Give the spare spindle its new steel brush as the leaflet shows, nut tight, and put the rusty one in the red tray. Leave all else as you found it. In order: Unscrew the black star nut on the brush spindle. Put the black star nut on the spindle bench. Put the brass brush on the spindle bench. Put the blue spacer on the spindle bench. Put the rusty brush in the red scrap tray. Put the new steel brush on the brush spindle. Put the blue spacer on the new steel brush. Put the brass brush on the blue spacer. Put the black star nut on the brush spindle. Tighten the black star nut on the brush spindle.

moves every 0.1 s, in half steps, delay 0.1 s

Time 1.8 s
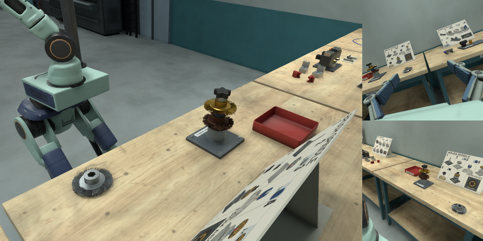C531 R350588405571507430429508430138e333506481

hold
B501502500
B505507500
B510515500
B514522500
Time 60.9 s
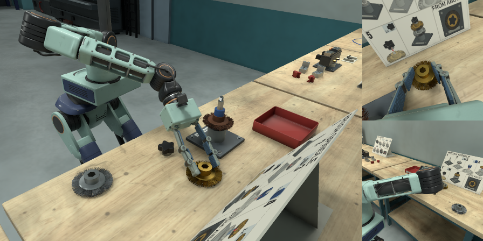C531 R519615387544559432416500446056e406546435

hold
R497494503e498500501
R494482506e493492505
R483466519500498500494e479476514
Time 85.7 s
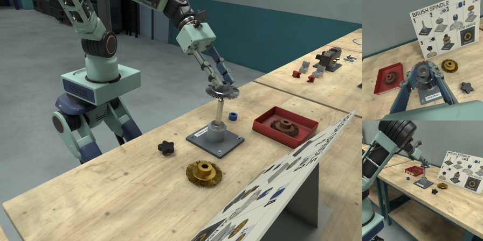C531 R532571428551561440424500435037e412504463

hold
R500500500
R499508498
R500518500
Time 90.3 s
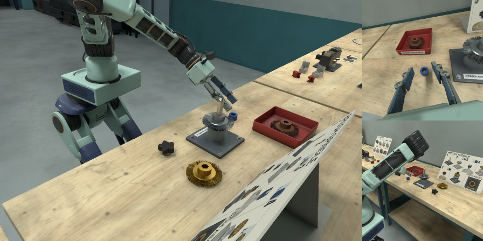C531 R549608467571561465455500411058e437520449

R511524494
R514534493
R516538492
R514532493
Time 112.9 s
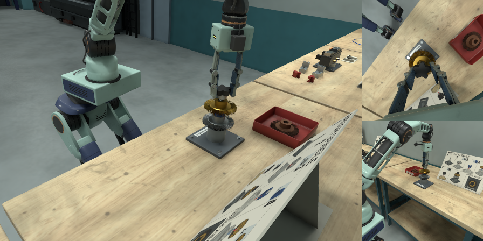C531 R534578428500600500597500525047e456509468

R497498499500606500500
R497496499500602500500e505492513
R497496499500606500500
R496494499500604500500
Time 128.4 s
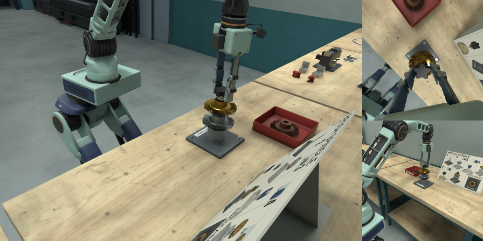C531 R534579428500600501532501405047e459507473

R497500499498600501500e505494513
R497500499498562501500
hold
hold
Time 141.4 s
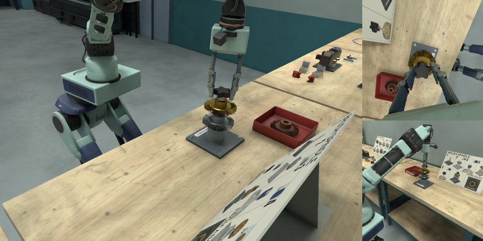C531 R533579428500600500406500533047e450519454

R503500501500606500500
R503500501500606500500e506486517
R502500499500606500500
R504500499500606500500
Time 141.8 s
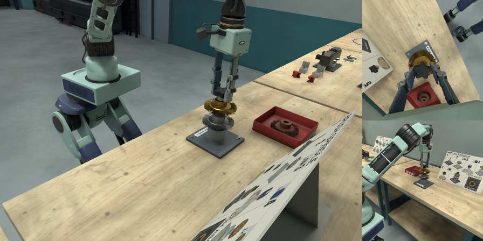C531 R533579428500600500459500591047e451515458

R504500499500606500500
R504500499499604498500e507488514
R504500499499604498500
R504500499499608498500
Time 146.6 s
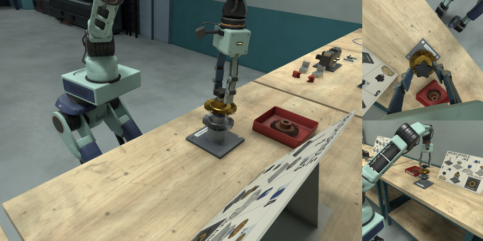C531 R534579427500600500462500593063e452515458

R500500500500436500460
R500500500500470500460
R501500502500490500460
R502500499500498500490
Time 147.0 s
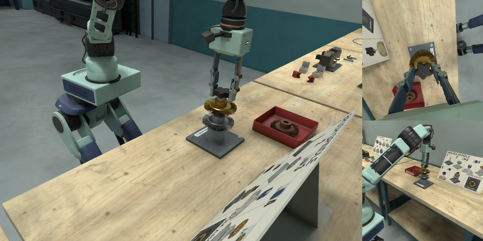C531 R534580427500600500422500562048e451518456

R502500499500500500490
R502500499500500500490
hold
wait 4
R502500499500546500500
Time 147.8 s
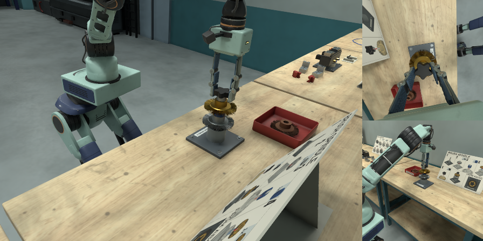C531 R534580427500600500421500561047e451518456

R501500497500592500500e504488511
R499500498500608500500
R500500500500610500500
R500500500500610500500e506486517
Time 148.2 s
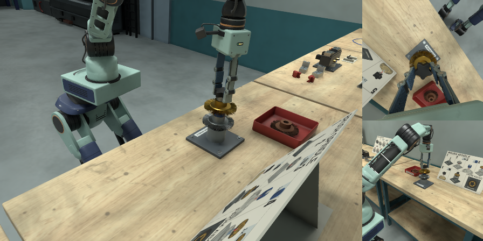C531 R533580427500600500464500593047e452515458

R500500500500608500500
R500500500500606500500
R500500500500608500500
R500500500500606500500e505490515
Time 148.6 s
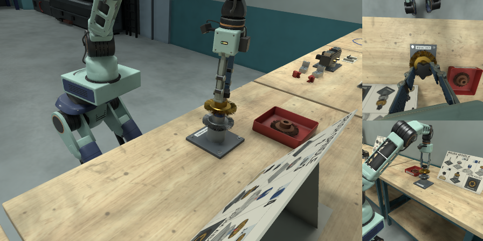C531 R533580428500600500554500584047e453512463

R500500500500608500500
R500500500499608498500
R500500500499608498500
R500500500499606498500
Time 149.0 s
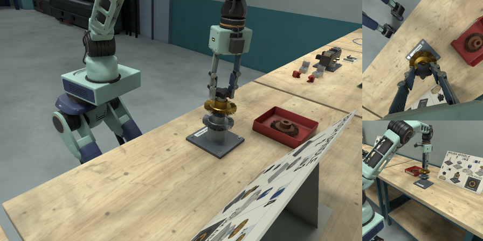C531 R533580428499600500598501518047e455509467

R500500500499608498500e505492515
R500500500499608498500
R500500500499606498500
R500500500499594498500
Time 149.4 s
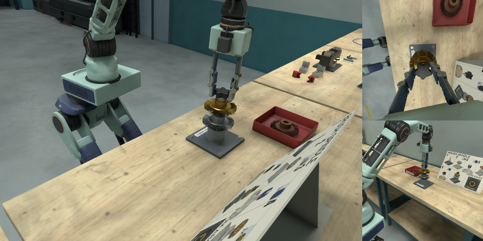C531 R533580428499600500581501441047e457507471

R500500500499580498500
R500500500499566498500
R500500500498558501500
R500498500498550501500e501496504
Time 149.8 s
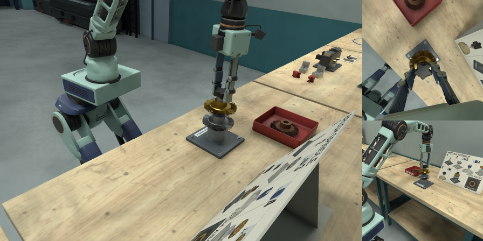C531 R534580428500600501537501407047e459506474

R497498499500544500500
R498498501500528500500
R501498502500512500500
hold
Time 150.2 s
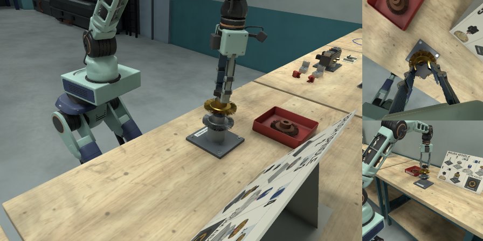C531 R533580428500600500515500401048e459506474

hold
R501498502500502500527
hold
hold
hold
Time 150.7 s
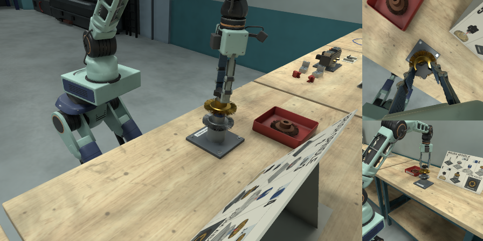C531 R534580428500600500514500401051e459506474

hold
hold
R500494500500500500525
R500482500
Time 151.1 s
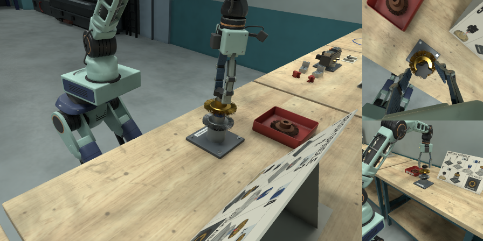C531 R534579428500600500513500401075e459506474

R500460500497500497500
R500436500492500490500
R500426500485500482500
R502434499481500475500
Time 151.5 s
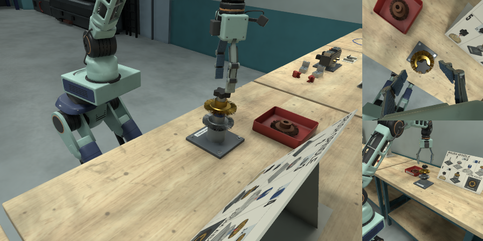C531 R534569428505600496513495401100e457503477

R502444499478500472500
R501450497475500471500
R501458497478500472500
R502462499481500475500
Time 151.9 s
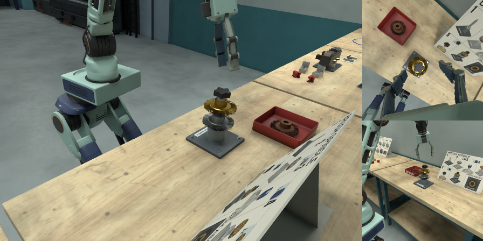C531 R534557428526594478510475404100e444492490

R502468499485500480500
R500478500489500487500
R500488500493500492500
R499496498
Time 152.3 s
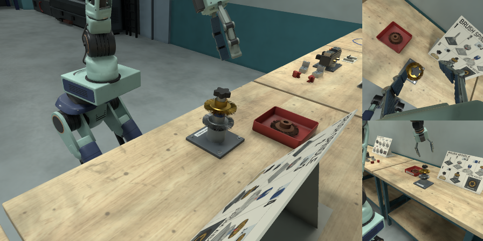C531 R534551428538587469506464407100e436487500

hold
hold
hold
hold
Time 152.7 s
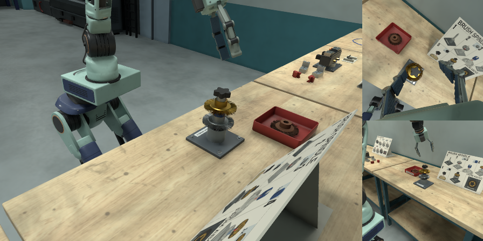C531 R534550427539586468506463407100e436487501

hold
hold
hold
hold
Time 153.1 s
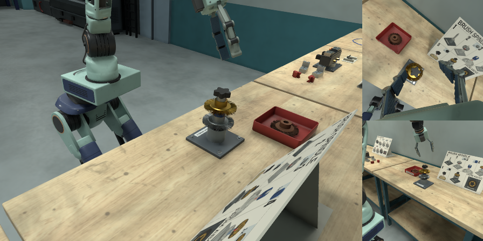C531 R534550428538587468506463407100e436487501

hold
hold
hold
hold
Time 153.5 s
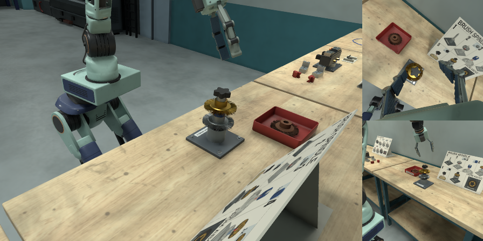C531 R534550428538587468506463407100e436487501

done
